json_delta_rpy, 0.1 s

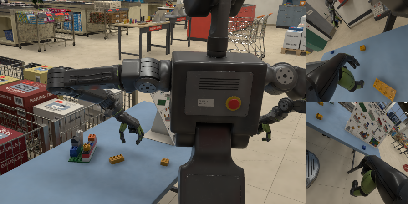R 310 -276 102, 0 0 -100, 71 71 0, 26, tips 16 18 106, 16 76 108, 6 43 74, -10 40 67, -21 39 60. L 288 302 85, 0 0 -100, -1 100 0, 47, tips 15 -16 124, 24 -78 125, 6 -77 125, -10 -40 66, -22 -39 60. Base. Camera -972 184 748, 94 2 -35, 2 -100 2

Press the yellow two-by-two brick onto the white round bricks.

{"right": {"grip": 0.28}, "left": {"position": {"x": -8.3, "y": -25.1, "z": -4.4}, "rotation": {"roll": -0.1, "pitch": -0.2, "yaw": -3.0}}}
